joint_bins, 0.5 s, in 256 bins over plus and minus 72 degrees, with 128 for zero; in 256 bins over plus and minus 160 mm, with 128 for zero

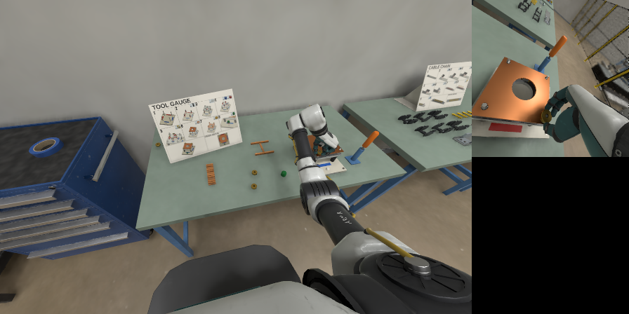R joints 40 21 63 -22 -108 89, 486 -514 963, -1 0 -100, -35 -94 0, 19, tips 10 28 124, 23 65 125, 5 58 123, -11 43 56, -22 42 51. Torso joints 402. Base. Head -12 48. Camera 71 -20 1503, 65 -14 -75, -21 -98 0

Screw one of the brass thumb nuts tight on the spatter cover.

131 129 133 126 121 123 102 130 121 129 129 133 128 129 141 130 128 126 134 128 127 132 128 128 128 128 128 128
